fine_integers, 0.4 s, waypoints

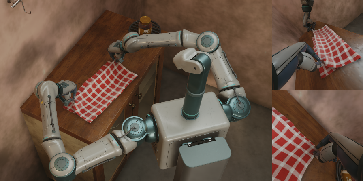R 594 153 964, 9 -11 -99, 77 63 0, 0, tips 17 42 121, 21 56 121, 5 30 75, -8 26 70, -18 29 63. L 410 404 968, 6 -6 -100, -70 71 -9, 0, tips 15 -40 123, 17 -54 121, 7 -33 71, -8 -29 64, -17 -31 56. Camera -656 421 2358, 59 -18 -79, -27 -96 1
59439,15270,96405,12897,27259,-909,0,1675,4224,12123,2103,5596,12137,525,2959,7516,-801,2640,6987,-1780,2858,6338,41037,40367,96803,-11742,28773,-1273,0,1511,-4049,12288,1697,-5403,12052,699,-3277,7071,-768,-2899,6425,-1691,-3125,5647

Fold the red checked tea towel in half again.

59465,15292,97053,12904,27256,-904,0,1683,4742,11930,2087,5358,12026,554,2913,7392,-829,2606,6852,-1720,2906,6451,40729,40143,97343,-11741,28769,-1267,13,1823,-6599,11009,2092,-3386,11173,711,-3223,6979,-791,-2905,6353,-1634,-3101,5753
